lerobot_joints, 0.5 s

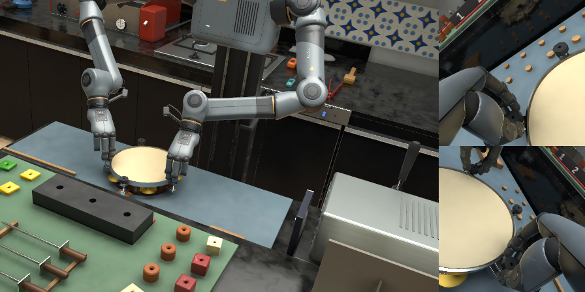R joints 30 74 -73 109 36 -18 31, 500 -232 76, 2 3 -100, 78 62 3, 19, tips 17 28 124, 25 64 125, 6 64 125, -13 40 66. L joints 35 27 -75 96 0 -76 91, 517 -1 77, 4 1 -100, -99 -10 -4, 15, tips 17 -31 123, 25 -63 125, 6 -63 125, -13 -40 65. Torso joints 939. Base. Camera 1590 373 815, -85 -20 -48, -30 94 14
{"right_j1.pos": 30.2, "right_j2.pos": 73.6, "right_j3.pos": -73.2, "right_j4.pos": 109.1, "right_j5.pos": 36.3, "right_j6.pos": -18.3, "right_j7.pos": 31.2, "right_grip.pos": 20, "right_thumb_x.pos": 16.8, "right_thumb_y.pos": 28.1, "right_thumb_z.pos": 123.6, "right_index_x.pos": 25.0, "right_index_y.pos": 63.9, "right_index_z.pos": 124.8, "right_middle_x.pos": 5.6, "right_middle_y.pos": 63.9, "right_middle_z.pos": 124.5, "right_ring_x.pos": -13.1, "right_ring_y.pos": 40.5, "right_ring_z.pos": 66.5, "left_j1.pos": 35.0, "left_j2.pos": 27.4, "left_j3.pos": -75.4, "left_j4.pos": 95.6, "left_j5.pos": 0.3, "left_j6.pos": -75.5, "left_j7.pos": 90.9, "left_grip.pos": 16, "left_thumb_x.pos": 17.1, "left_thumb_y.pos": -31.0, "left_thumb_z.pos": 123.2, "left_index_x.pos": 24.9, "left_index_y.pos": -62.6, "left_index_z.pos": 124.9, "left_middle_x.pos": 5.6, "left_middle_y.pos": -63.2, "left_middle_z.pos": 124.6, "left_ring_x.pos": -13.1, "left_ring_y.pos": -40.4, "left_ring_z.pos": 65.5, "t1.pos": 938.7, "forward.pos": 0.0, "left.pos": 0.0, "turn_left.pos": 0.0}

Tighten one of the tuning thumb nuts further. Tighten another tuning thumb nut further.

{"right_j1.pos": 22.7, "right_j2.pos": 70.9, "right_j3.pos": -65.4, "right_j4.pos": 109.7, "right_j5.pos": 27.4, "right_j6.pos": -24.0, "right_j7.pos": 40.4, "right_grip.pos": 0, "right_thumb_x.pos": 18.1, "right_thumb_y.pos": 40.2, "right_thumb_z.pos": 121.1, "right_index_x.pos": 24.9, "right_index_y.pos": 58.8, "right_index_z.pos": 123.8, "right_middle_x.pos": 5.6, "right_middle_y.pos": 57.0, "right_middle_z.pos": 123.0, "right_ring_x.pos": -13.2, "right_ring_y.pos": 40.5, "right_ring_z.pos": 60.7, "left_j1.pos": 35.5, "left_j2.pos": 30.1, "left_j3.pos": -76.2, "left_j4.pos": 97.2, "left_j5.pos": 1.3, "left_j6.pos": -70.3, "left_j7.pos": 86.4, "left_grip.pos": 0, "left_thumb_x.pos": 17.9, "left_thumb_y.pos": -43.1, "left_thumb_z.pos": 119.9, "left_index_x.pos": 24.0, "left_index_y.pos": -54.2, "left_index_z.pos": 122.6, "left_middle_x.pos": 5.6, "left_middle_y.pos": -54.4, "left_middle_z.pos": 122.0, "left_ring_x.pos": -13.2, "left_ring_y.pos": -40.4, "left_ring_z.pos": 59.5, "t1.pos": 938.6, "forward.pos": -0.1, "left.pos": 0.0, "turn_left.pos": 0.0}
